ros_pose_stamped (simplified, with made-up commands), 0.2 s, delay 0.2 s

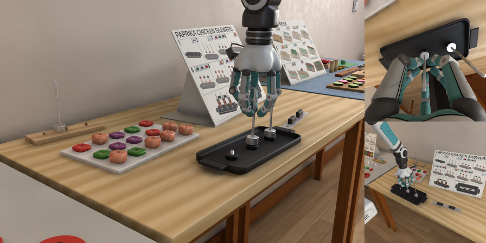R 480 6 104, 0 0 -100, -96 -29 0, 25, tips 0 -20 147, 19 -6 146, 12 17 147, -12 16 146, -19 -6 146. Base. Camera 53 787 334, 61 -74 -29, -77 -64 0
pose: {position: {x: 0.4804, y: 0.0062, z: 0.1037}, orientation: {x: 0.802, y: -0.597, z: 0.002, w: 0.000}}
gripper: {position: 0.0245}
thumb: {thumb_x: 0.0000, thumb_y: -0.0201, thumb_z: 0.1465}
index: {index_x: 0.0194, index_y: -0.0060, index_z: 0.1464}
middle: {middle_x: 0.0117, middle_y: 0.0167, middle_z: 0.1467}
ring: {ring_x: -0.0119, ring_y: 0.0165, ring_z: 0.1464}
little: {little_x: -0.0191, little_y: -0.0060, little_z: 0.1465}
base: {forward: 0.0000, left: 0.0000, turn_left: 0.000}

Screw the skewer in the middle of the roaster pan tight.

pose: {position: {x: 0.4795, y: 0.0060, z: 0.1038}, orientation: {x: 0.969, y: -0.247, z: 0.001, w: 0.001}}
gripper: {position: 0.0243}
thumb: {thumb_x: 0.0000, thumb_y: -0.0207, thumb_z: 0.1462}
index: {index_x: 0.0195, index_y: -0.0055, index_z: 0.1465}
middle: {middle_x: 0.0119, middle_y: 0.0170, middle_z: 0.1470}
ring: {ring_x: -0.0121, ring_y: 0.0168, ring_z: 0.1464}
little: {little_x: -0.0190, little_y: -0.0058, little_z: 0.1465}
base: {forward: 0.0001, left: 0.0000, turn_left: 0.000}
